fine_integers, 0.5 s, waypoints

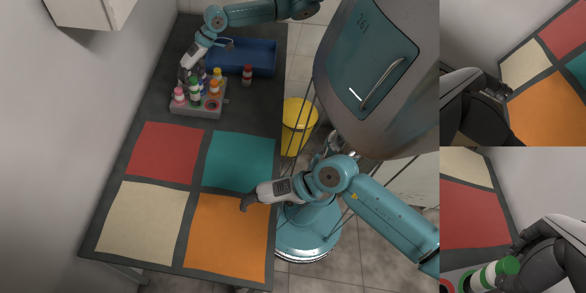R 443 -345 168, 0 0 -100, 94 33 0, 24, tips 15 27 124, 21 66 125, 4 67 125. L 334 170 203, 0 0 -100, -98 19 0, 96, tips 15 12 123, 21 -106 124, 4 -106 125. Base. Camera 506 400 885, -11 -53 -84, -98 21 0
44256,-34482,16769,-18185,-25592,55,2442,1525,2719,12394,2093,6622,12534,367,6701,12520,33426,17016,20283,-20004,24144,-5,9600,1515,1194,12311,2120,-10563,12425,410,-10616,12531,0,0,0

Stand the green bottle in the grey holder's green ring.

44236,-34448,14887,-18224,-25611,41,974,1526,3620,12194,2093,6021,12334,405,6119,12335,33428,17030,20278,-20005,24145,-6,9600,1514,1192,12312,2123,-10561,12426,410,-10614,12531,8,-7,2
